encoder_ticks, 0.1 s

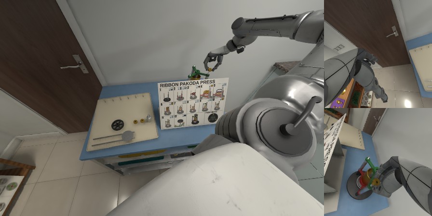R joints 105 111 -123 85 139 -51 -57, 475 -691 250, 0 0 -100, 87 49 0, 20, tips 15 31 134, 26 68 135, 6 67 135, -11 47 60. L joints 62 69 -19 124 75 -106 57, 583 313 465, 0 0 -100, -100 0 0, 104, tips 9 10 133, 25 -112 135, 7 -113 135, -11 -113 131. Torso joints 747. Base. Head -35 50. Camera 117 -45 641, 52 -36 -77, -57 -82 0
3248,3310,652,3020,3632,1470,1404,20,15,31,134,26,68,135,6,67,135,-11,47,60,2752,2835,1835,3460,2902,837,2694,104,9,10,133,25,-112,135,7,-113,135,-11,-113,131,747,0,0,2048,1650,2621

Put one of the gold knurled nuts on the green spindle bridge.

3248,3311,652,3021,3631,1470,1405,5,13,42,131,25,64,134,6,61,133,-11,47,60,2752,2835,1835,3460,2902,837,2694,104,9,10,133,25,-112,135,7,-113,135,-11,-113,131,747,0,0,2048,1651,2621
